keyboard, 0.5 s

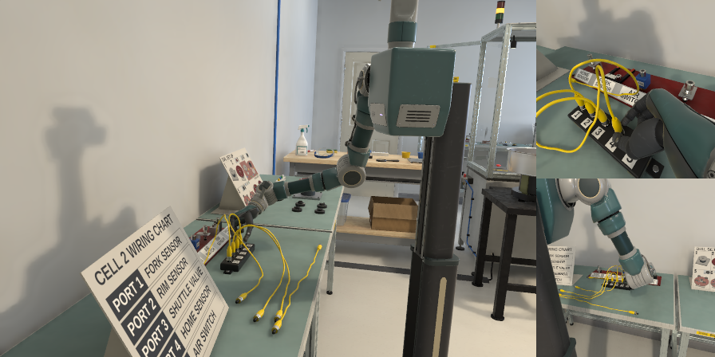R -80 481 1422, 8 71 -70, -99 -1 -13, 7, tips 20 33 124, 15 64 126, 7 45 63, -10 42 57, -22 41 51. Base. Camera 535, 1 18 98, 100 -3 0

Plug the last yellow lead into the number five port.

> d66 r31 w40 i21 e6 j1 z6 thumb -3 -2 0 middle -1 -1 8 ring 0 -1 7 little 0 -2 7
